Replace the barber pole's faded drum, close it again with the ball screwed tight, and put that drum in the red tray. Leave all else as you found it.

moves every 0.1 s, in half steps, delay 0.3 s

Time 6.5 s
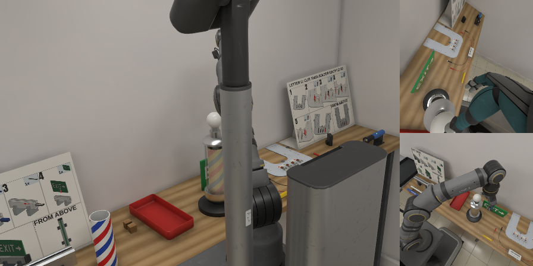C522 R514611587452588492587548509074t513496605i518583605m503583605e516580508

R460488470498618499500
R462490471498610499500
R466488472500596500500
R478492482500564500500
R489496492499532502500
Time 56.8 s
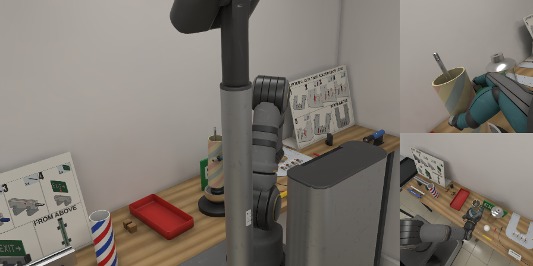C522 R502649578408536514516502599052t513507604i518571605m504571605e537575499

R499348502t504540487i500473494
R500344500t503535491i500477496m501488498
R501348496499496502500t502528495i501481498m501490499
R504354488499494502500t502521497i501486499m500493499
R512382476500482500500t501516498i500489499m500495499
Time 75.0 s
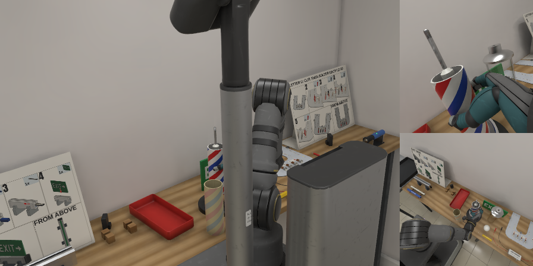C522 R503659578409540514516501599056t513506605i518574605m503575605e539579505

Ri500503500m500503500
R504498501t500497500i500501500m500502500
R528494498
R559490495
R587486495
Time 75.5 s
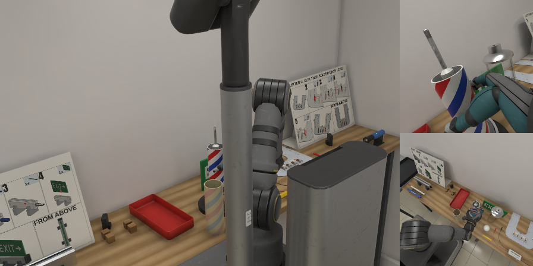C522 R503659578409540514516501599076t513496605i518584606m503583606e539579505

R600486497t500499500i500502500m500502500
R607494514500502503500
R611508533501504508500t500497499i500502499m500503499
R611524558501504513500
R606530576501504513500t500497499i500504499m500503500
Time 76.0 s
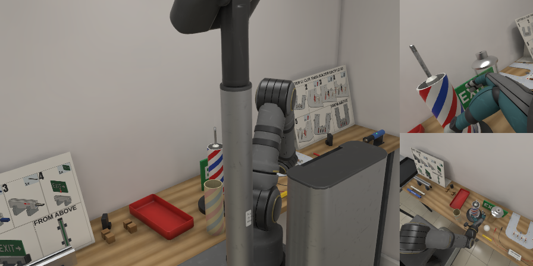C522 R513657577409540515516501599079t513494605i518585606m503585606e542579503

R589522596501504513500
R569508611502502511500
R545500610500502510500
R530498594501500508500
R515498559
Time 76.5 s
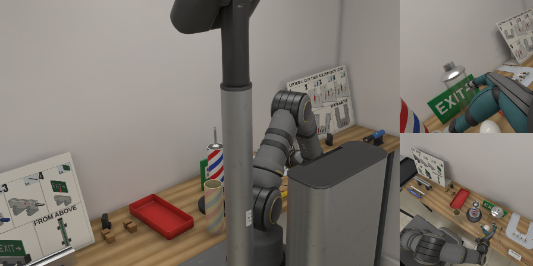C522 R537660587407533516518502598081t512490603i518586605m503589605e553591513

R504498529
hold
hold
hold
R472498509
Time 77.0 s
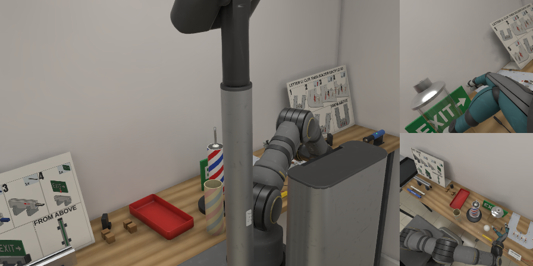C522 R547660606405527516517502598081t512490603i518588605m503590605e557605520

R444498517500502500500
R422498521
R423498517
R425498513
R430500510
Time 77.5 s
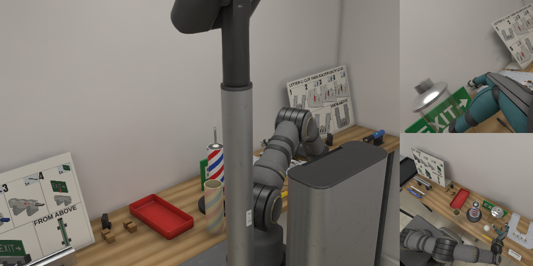C522 R544660608405527517518502598081t512490603i518588605m503590605e555604521

R448500508
R471500504
hold
hold
hold
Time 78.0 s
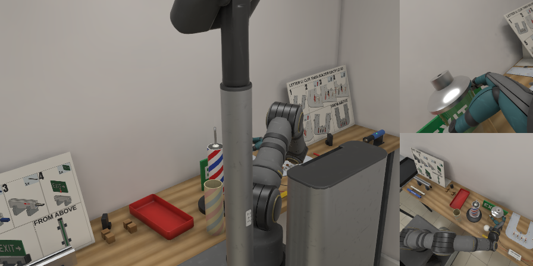C522 R528660611405527517519502598081t512490603i518588605m503590605e550601522

Rt500510501i500494501m500494500
Rt500515501i500488501m500489500
Rt500515501i500495501m500489500
Rt500500501i500504499m500489500
Rt500509501i500496501m500498500
Rt501528499i499484502m500493500
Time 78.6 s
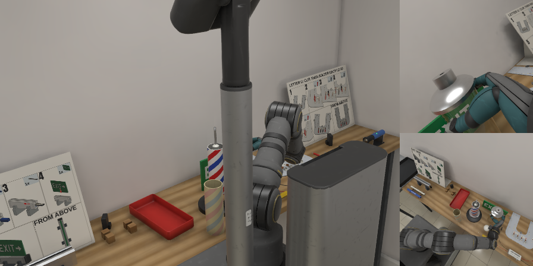C522 R526660611405527517519502598073t512497604i518582606m503582605e550601522

Rt503545493i499472501m500488499
Rt503548491i499471500m501484499
hold
Rm501483499
R498482499
R497454498
R493418495
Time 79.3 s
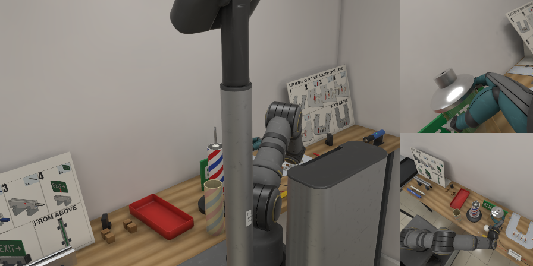C522 R526660611405527517519502598069t513500605i518582606m503581605e550601522

R488394489
R484376484
R481362475500498500500
R479352471
R480350469
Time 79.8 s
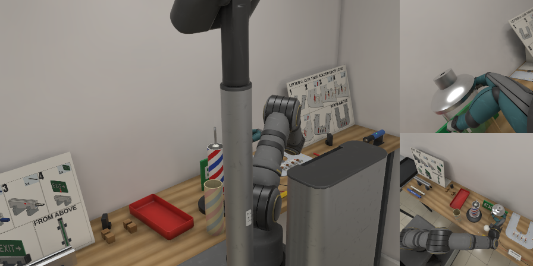C522 R525652611405527518519502598069t511500605i518582606m503582605e547593518

R479350471500498500500
R477350470
R474350464
R468352458502498501500
R461360448
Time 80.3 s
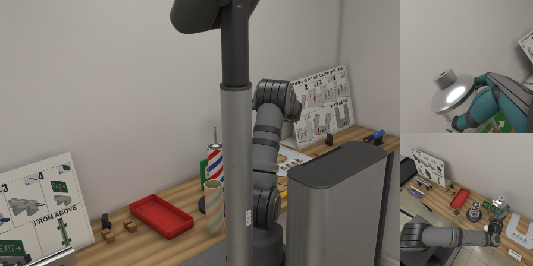C522 R521618605405528517518502598069t511500605i518582606m503582605e540578503

R454370436
R447392422
R439420406500498500500
R441460413t506546491i499471500m500483499
R454502434500496500500
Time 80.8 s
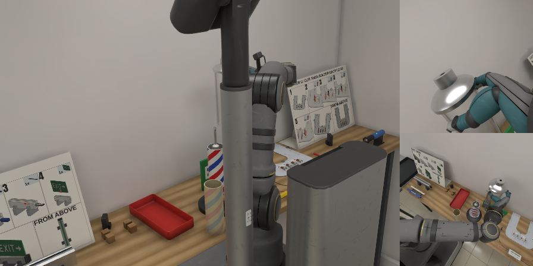C522 R514589596405527516517502598069t511500605i518582606m503582605e532570487

R474524464
R488522486
hold
R500502500
hold
